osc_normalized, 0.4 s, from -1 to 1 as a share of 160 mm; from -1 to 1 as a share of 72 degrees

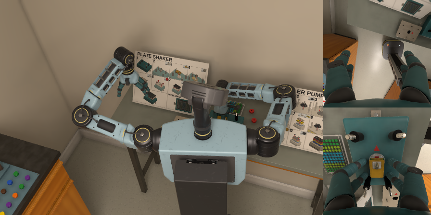R 450 -56 70, 0 0 -100, -96 28 0, 45, tips 19 -31 131, 19 30 131, -19 30 131, -19 -30 131. L 379 347 344, 0 0 -100, 0 -100 0, 112, tips 19 66 131, 19 -66 131, -19 -66 131, -19 66 131. Base. Camera -830 -96 1638, 64 17 -75, 12 -99 -12

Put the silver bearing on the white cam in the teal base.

[-0.053, -0.086, 0.293, 0.000, 0.000, 0.000, 0.18, 0.000, 0.000, 0.000, 0.000, 0.000, 0.000, 0.000, 0.000, 0.000, 0.000, 0.000, 0.000, 0.000, 0.000, 0.000, 0.000, 0.000, 0.000, -1.00, 0.000, 0.000, 0.000, 0.000, 0.000, 0.000, 0.000, 0.000, 0.000, 0.000, 0.000, 0.000, 0.000, 0.000, 0.000]
